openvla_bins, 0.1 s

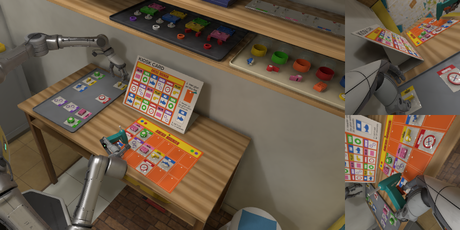R -297 124 1245, -59 -60 54, 29 46 84, 42, tips 14 26 137, 29 105 137, 5 63 129, -14 65 127. L -337 -233 1659, -9 74 67, -90 -34 25, 54, tips 13 -16 134, 26 -86 135, 7 -85 135, -11 -43 71. Base. Camera 1063, 9 -73 -68

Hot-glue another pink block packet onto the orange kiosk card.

128 128 128 128 128 128 67 128 128 128 128 128 128 128 128 128 128 128 128 129 128 134 128 130 129 132 128 128 128 128 128 128 128 128 128 128 128 128 128 128 128
